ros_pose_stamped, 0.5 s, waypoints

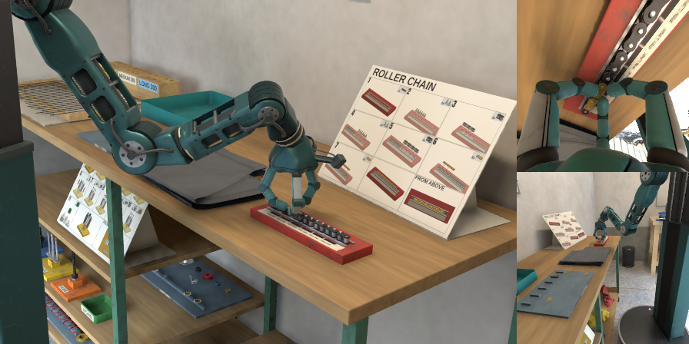R 290 -432 34, 0 0 -100, -92 39 0, 15, tips 0 -16 136, 13 8 136, -14 8 136. Base. Camera -835 -966 551, 83 45 -33, 49 -87 3
pose: {position: {x: 0.2895, y: -0.4318, z: 0.0337}, orientation: {x: 0.553, y: -0.833, z: 0.002, w: 0.000}}
gripper: {position: 0.0152}
thumb: {thumb_x: 0.0000, thumb_y: -0.0165, thumb_z: 0.1362}
index: {index_x: 0.0135, index_y: 0.0078, index_z: 0.1362}
middle: {middle_x: -0.0136, middle_y: 0.0079, middle_z: 0.1360}
base: {forward: 0.0000, left: 0.0000, turn_left: 0.000}

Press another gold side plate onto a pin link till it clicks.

pose: {position: {x: 0.2889, y: -0.4318, z: 0.0316}, orientation: {x: 0.553, y: -0.833, z: 0.000, w: 0.000}}
gripper: {position: 0.0116}
thumb: {thumb_x: 0.0000, thumb_y: -0.0137, thumb_z: 0.1351}
index: {index_x: 0.0125, index_y: 0.0058, index_z: 0.1360}
middle: {middle_x: -0.0135, middle_y: 0.0063, middle_z: 0.1357}
